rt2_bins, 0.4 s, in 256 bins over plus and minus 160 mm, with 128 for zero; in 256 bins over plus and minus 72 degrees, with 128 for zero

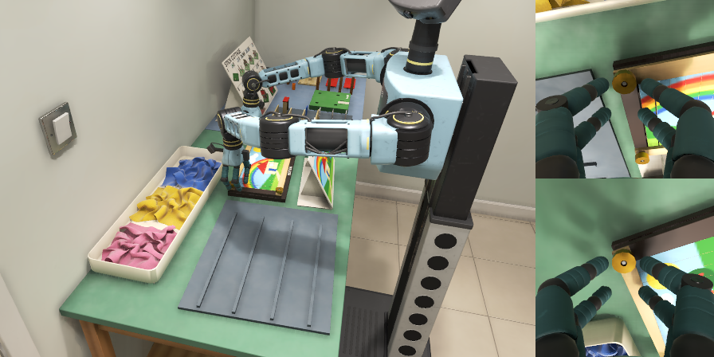R 569 -290 52, 2 8 -100, -96 26 0, 31, tips 19 -24 131, 19 23 131, -19 24 131, -19 -23 131. L 522 9 52, -8 1 -100, -14 -99 0, 32, tips 18 24 131, 19 -24 131, -19 -23 131, -19 23 131. Base. Camera 181 1044 798, 19 -81 -56, -97 -24 2

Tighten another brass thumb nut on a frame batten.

0 117 124 128 128 128 218 185 128 128 128 128 128 128 128 128 128 128 128 128 134 117 127 128 128 217 183 128 128 128 128 128 128 128 128 128 128 128 128 128 128 128
